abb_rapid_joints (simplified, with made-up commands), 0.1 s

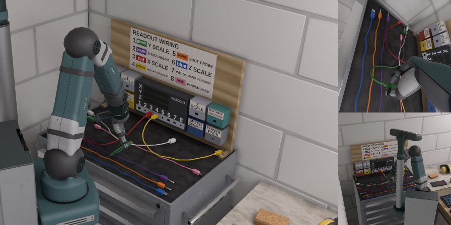R joints -45 14 131 11 -37, 362 288 77, 18 -34 -92, 25 92 -29, 7, tips 13 21 125, 20 45 119, 5 40 64. Torso joints 732. Base. Camera -255 -1235 1118, 41 78 -48, 90 -43 6
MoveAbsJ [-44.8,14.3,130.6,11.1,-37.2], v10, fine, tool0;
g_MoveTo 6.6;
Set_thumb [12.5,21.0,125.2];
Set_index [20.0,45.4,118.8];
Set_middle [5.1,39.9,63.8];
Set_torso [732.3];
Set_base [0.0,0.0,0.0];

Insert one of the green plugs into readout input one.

MoveAbsJ [-49.6,14.9,129.1,11.0,-40.3], v200, fine, tool0;
g_MoveTo 0.0;
Set_thumb [14.0,28.2,124.6];
Set_index [19.9,39.2,115.2];
Set_middle [5.0,39.5,64.4];
Set_base [0.1,0.0,0.0];
